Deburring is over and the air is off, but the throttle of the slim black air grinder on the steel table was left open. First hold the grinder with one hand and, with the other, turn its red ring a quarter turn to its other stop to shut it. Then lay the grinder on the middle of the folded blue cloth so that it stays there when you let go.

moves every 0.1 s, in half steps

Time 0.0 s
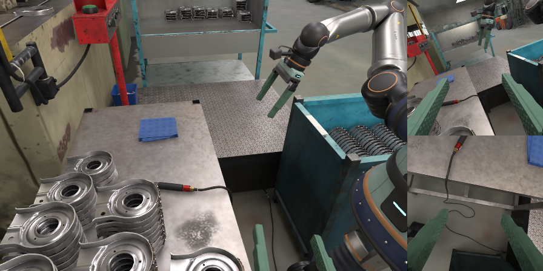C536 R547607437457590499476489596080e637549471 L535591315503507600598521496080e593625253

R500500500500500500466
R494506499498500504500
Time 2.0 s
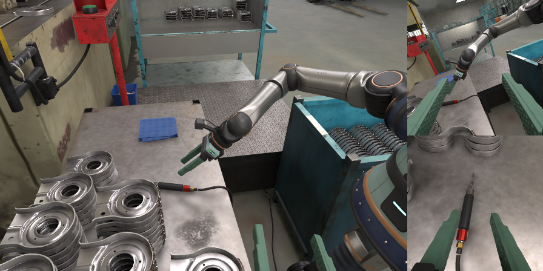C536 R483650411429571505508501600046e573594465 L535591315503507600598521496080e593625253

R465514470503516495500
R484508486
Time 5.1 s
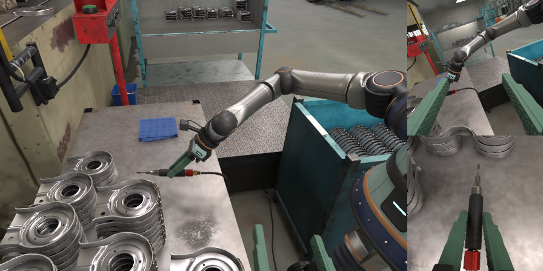C536 R477649407434574494503511599022e568595460 L535592315503507600598521496080e593625253

R510466494491490496500
hold
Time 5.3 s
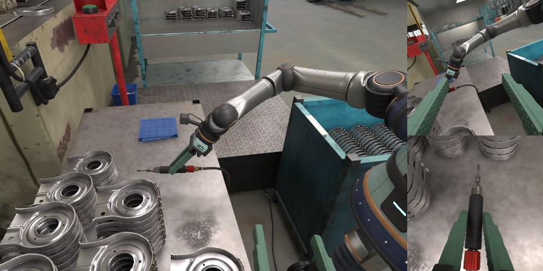C536 R478646407435575490500513599022e569593462 L535592315503507600598521496080e593625253

R501496498498498499500
R500498500
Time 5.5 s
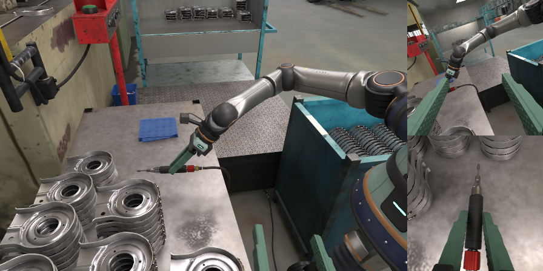C536 R478646407435575489500513599022e569593462 L535592315503507600598521496080e593625253

hold
hold
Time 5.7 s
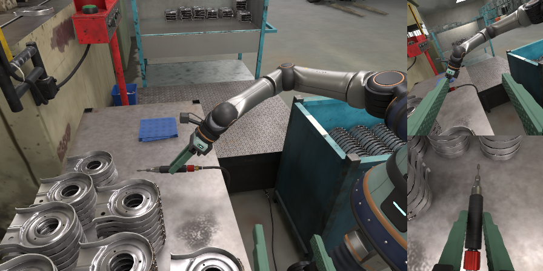C536 R478646407435575489500514599022e569593462 L535591315503507600598521496080e593625253

hold
hold
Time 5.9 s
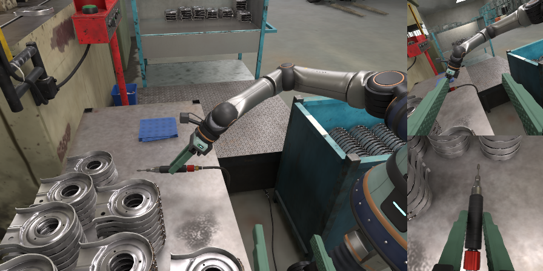C536 R478646407435575489500513599022e569593462 L535591315503507600598521496080e593625253

hold
R503498499 L502500501500500500460
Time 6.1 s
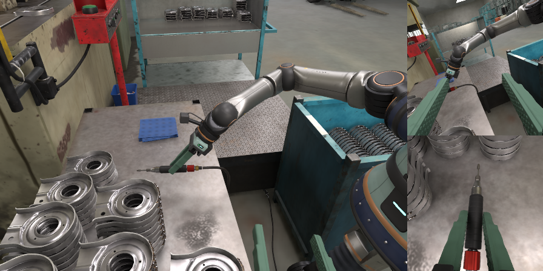C536 R478646407435575489500513599022e569593462 L535591315503507600598521496079e593625253

R508494497496496498500 L503498508500500504460
R515486496492492498500 L504496520498498510462
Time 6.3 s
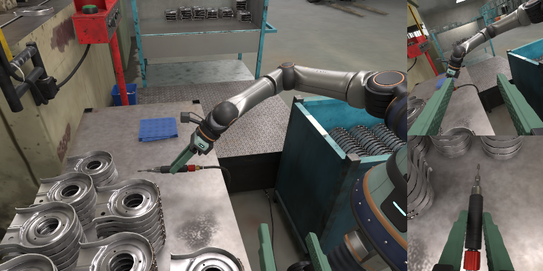C536 R479645406436576487498515599022e570593463 L535591316503508600597523496060e593625253

R525476494486488496500 L508494539495498520500
R536468490481482493500 L511492552494498526500
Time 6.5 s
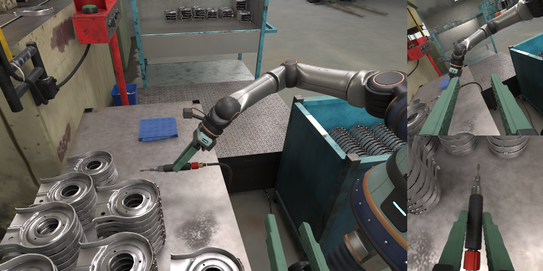C536 R482642406438576479493521597022e572591465 L536591321501510599595531496042e593626254

R544460487477478492500 L513490561493498530500
R546458486476476491500 L514488564494498532500
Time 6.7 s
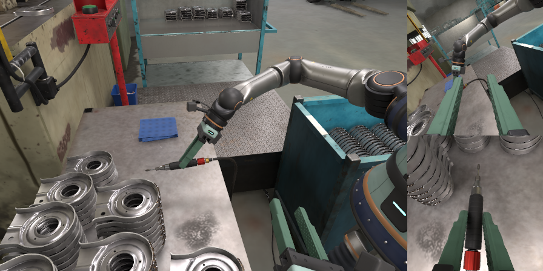C536 R487638404443575467486530594022e577589468 L538589328499513599591542495036e592627256

R546456486476476491500 L514488564493498534500
R546456486476476491500 L513490566493496534500
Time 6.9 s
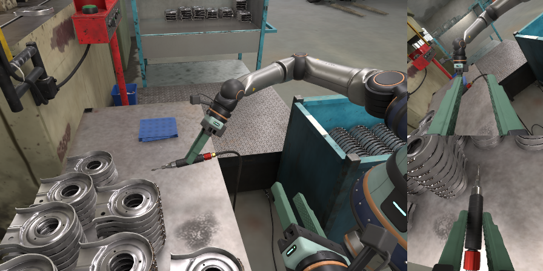C536 R492634403449574456479539590022e580587471 L539588335496515599584553495036e591627258

R546454486476476491500 L515488567493496534500
R548454487476476491500 L516488565493498534500
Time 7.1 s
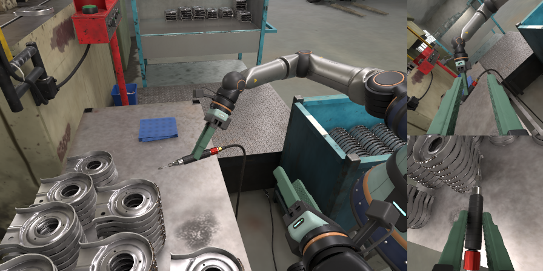C536 R497629402456571445473548583022e584586473 L541587343493518598577564494036e590627261

R552452487475476493500 L517492568493498534500
R556450484475476493500 L519498573494498532500
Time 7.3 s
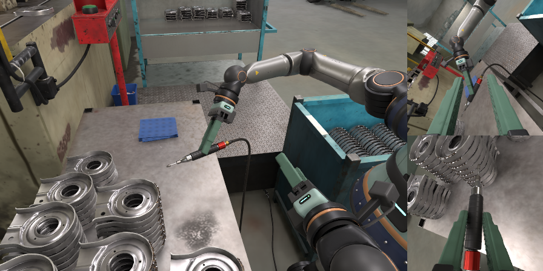C536 R503623400463566435467556576022e587585475 L542586351490519598568573493036e588627263

R563446483476476491500 L521500576494496532500
R571442480478478490500 L521502576491496533500
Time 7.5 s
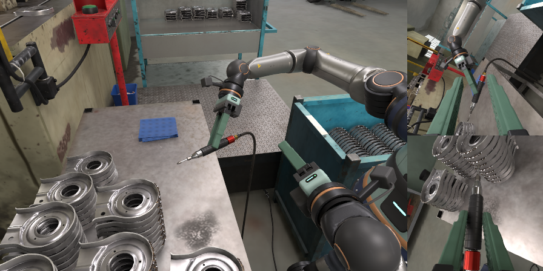C536 R510617398471561426463564567022e590583476 L545587359486520597558581491036e586628267

R576438479478478490500 L523504577491498533500
R579434478477476492500 L524504580494498532500
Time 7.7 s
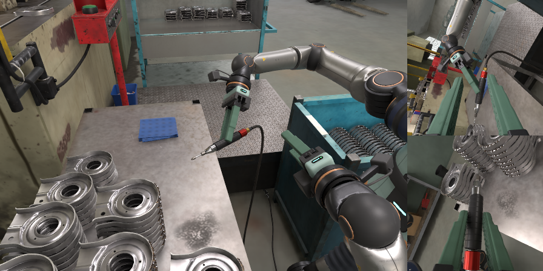C536 R518610396479556419460570559022e594582477 L547587368483522596547587489036e584627270

R581434478477476492500 L524504580494496532500
R581432478476478491500 L526504581493496534500
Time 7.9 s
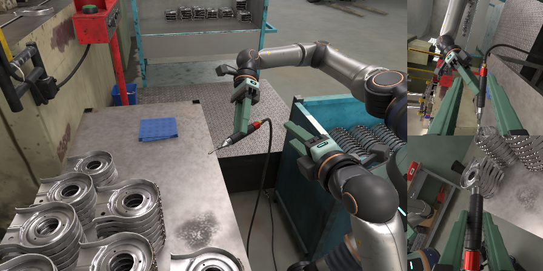C536 R527603394488549414457576549022e597580478 L550588377479522595536592487036e582627275

R576438480477478492500 L524502575494498532500
R570442482479480492500 L520502569493498528500
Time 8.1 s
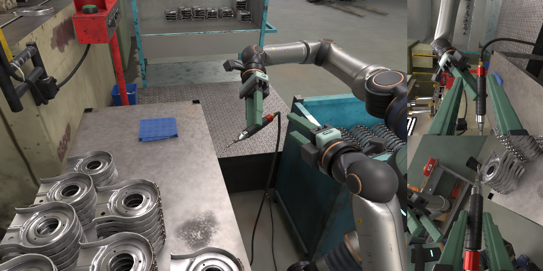C536 R535596391496541409456581539022e600579479 L553588386476521595525596485036e581627281

R552456487486486493500 L514502551494498522500
R535472492491490496500 L510502531498498514500
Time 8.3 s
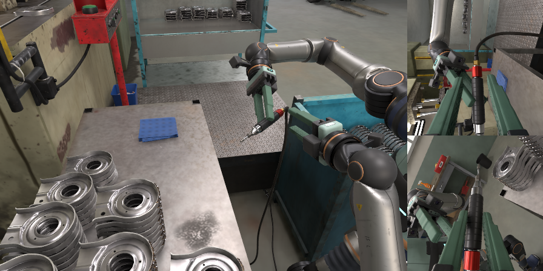C536 R540592390501537407456584533022e603578480 L554588391473521594518597483036e579627285

R515486496 L505502513499500506500
hold
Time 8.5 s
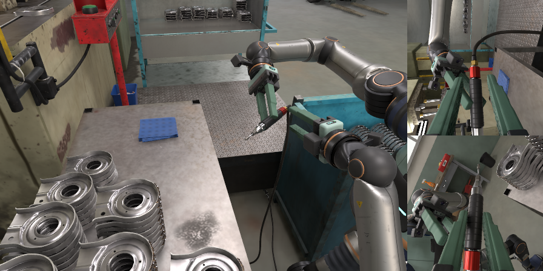C536 R541591390503536407456584531022e603577480 L554588392473521594516597483036e579627287

L500500500
hold
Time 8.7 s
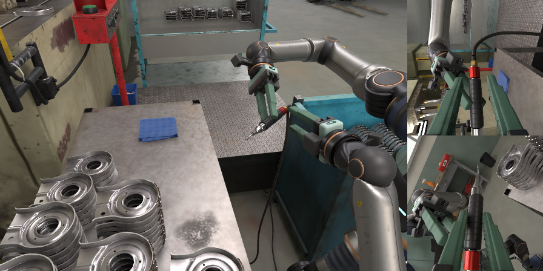C536 R541591390503536407456584531022e603577480 L554588392473521594516597483036e579627287

hold
hold
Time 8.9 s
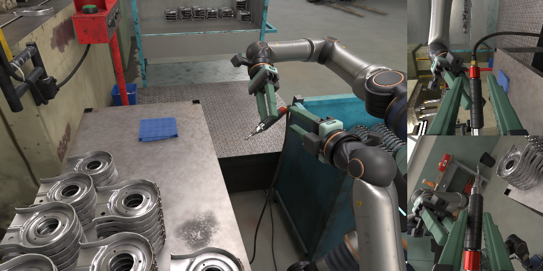C536 R541591390503536407456584531022e603577480 L554588392473521594516597483036e579627287

hold
hold
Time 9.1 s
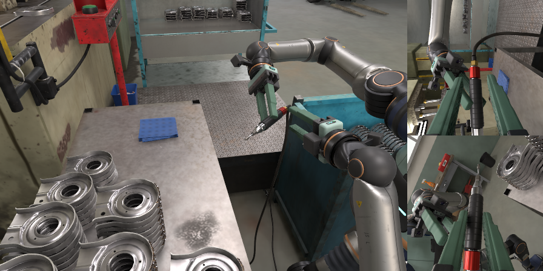C536 R541591390503536407456584531022e603577480 L554588392473521594516597483036e579627287

hold
hold
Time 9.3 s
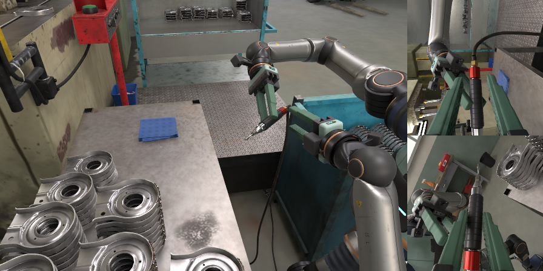C536 R541591390503536407456584531022e603577480 L554588392473521594516597483036e579627287

hold
hold
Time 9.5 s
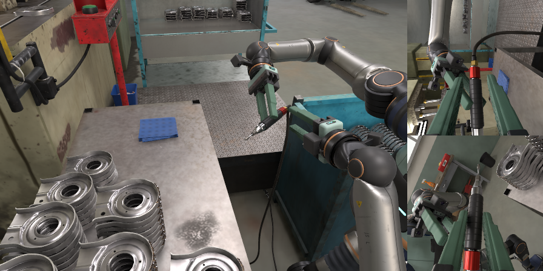C536 R541591390503536407456584531022e603577480 L554588392473521594516597483036e579627287

hold
hold
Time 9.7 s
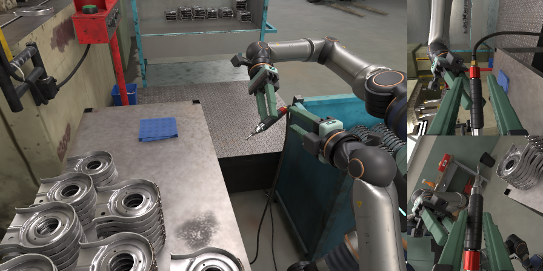C536 R541591390503536407456584531022e603577480 L554588392473521594516597483036e579627287

hold
hold
